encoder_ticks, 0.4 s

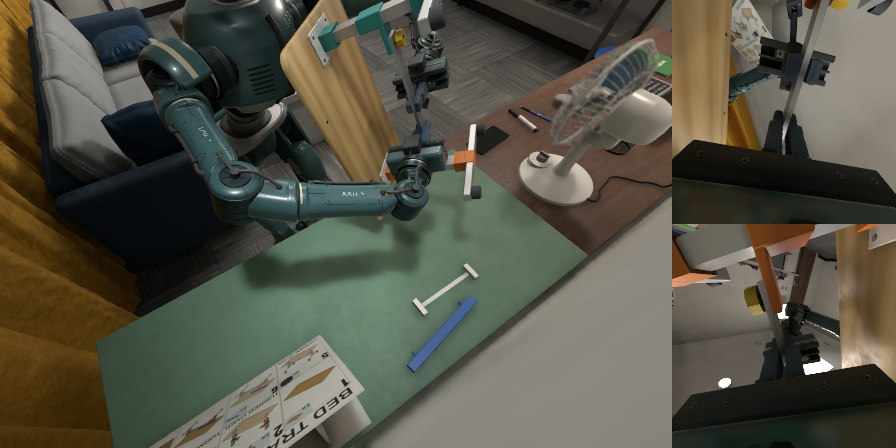R joints 86 25 -99 68 6 66 53, 503 39 251, -31 95 1, -87 -28 -41, 6. L joints 86 54 -89 114 1 12 61, 479 18 311, 30 -95 0, 87 28 41, 6. Torso joints 357. Base. Camera 671 -506 697, -34 43 -83, 82 57 -4
3027,2338,920,2825,2121,2794,2650,6,3024,2659,1038,3345,2063,2186,2741,6,357,0,0,2048

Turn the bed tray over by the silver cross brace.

3052,2371,877,2894,2156,2772,2821,0,3057,2659,999,3346,2153,2185,2868,0,357,0,0,2048
